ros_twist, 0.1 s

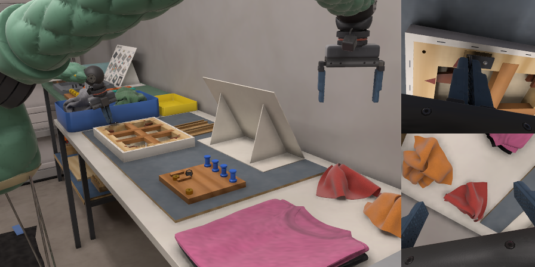R 734 -624 322, 0 0 -100, -63 78 0, 110. L 652 473 78, 21 -4 -98, 96 -17 22, 3. Base. Camera -107 -1094 530, 60 74 -30, 76 -64 -4

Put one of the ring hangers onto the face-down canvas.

right_twist: {linear: {x: 0.000, y: 0.000, z: 0.000}, angular: {x: 0.00, y: 0.00, z: 0.00}}
right_gripper: {position: 0.110}
left_twist: {linear: {x: -0.005, y: 0.008, z: -0.015}, angular: {x: -0.20, y: -0.18, z: 0.00}}
left_gripper: {position: 0.000}
cmd_vel: {linear: {x: 0.000, y: 0.000}, angular: {z: 0.00}}
